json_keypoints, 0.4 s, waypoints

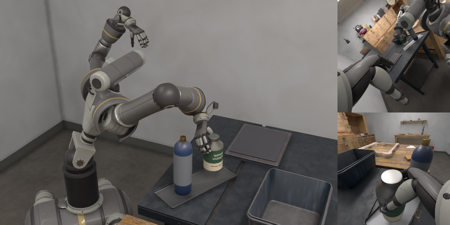R 550 -404 161, 43 -49 -76, -75 -66 0, 74, tips 13 -3 105, 18 84 105, 4 82 105, -11 80 103, -23 78 91. L 444 362 378, 7 -19 -98, -36 91 -21, 81, tips 13 10 103, 18 -89 104, 3 -90 105, -11 -90 102, -24 -88 86. Camera -91 -1706 1049, 29 84 -45, 94 -33 -1
{"right": {"points": [498.7, -344.2, 251.8, 585.5, -372.6, 160.9, 514.5, -434.4, 161.1], "thumb": [13.0, -3.4, 105.0], "index": [17.5, 84.3, 105.3], "middle": [3.5, 82.2, 105.3], "ring": [-10.6, 79.7, 102.5], "little": [-22.9, 77.6, 90.6]}, "left": {"points": [435.0, 385.6, 495.1, 425.9, 408.0, 367.2, 462.1, 316.5, 388.2], "thumb": [12.6, 10.3, 103.3], "index": [17.7, -89.0, 104.3], "middle": [3.4, -89.5, 105.3], "ring": [-10.5, -90.1, 102.1], "little": [-23.6, -87.9, 85.7]}}

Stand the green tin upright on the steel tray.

{"right": {"points": [491.1, -343.0, 204.3, 571.4, -376.6, 112.7, 511.4, -427.8, 112.9], "thumb": [15.1, 46.8, 99.5], "index": [16.5, 55.5, 107.0], "middle": [4.6, 60.9, 103.1], "ring": [-9.9, 73.7, 103.1], "little": [-23.0, 77.6, 90.6]}}
